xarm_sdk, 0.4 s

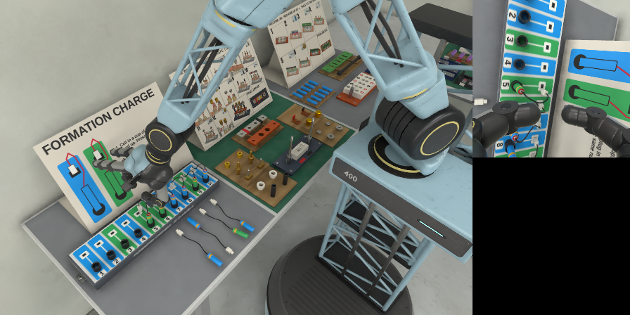R 553 -444 175, 24 -39 -89, 20 -88 44, 23, tips 0 -24 158, 30 124 157, 0 22 160, -30 125 157. Base. Camera 779 184 915, -48 -52 -70, -74 67 1
arm.set_servo_cartesian([552.8, -444.1, 175.4, 153.9, -7.4, 16.6])
arm.set_gripper_position(127)
arm.move_thumb(0.0, -24.2, 157.6)
arm.move_index(30.3, 124.4, 157.3)
arm.move_middle(0.0, 21.8, 160.2)
arm.move_ring(-30.3, 124.6, 156.8)
base.move(0.0, 0.0, 0.0)

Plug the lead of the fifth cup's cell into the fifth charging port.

arm.set_servo_cartesian([552.1, -456.5, 177.2, 157.7, -3.5, 32.5])
arm.set_gripper_position(128)
arm.move_thumb(0.0, -24.7, 158.1)
arm.move_middle(0.0, 21.9, 160.1)
arm.move_ring(-30.3, 125.2, 156.2)
base.move(0.2, 0.0, 0.0)
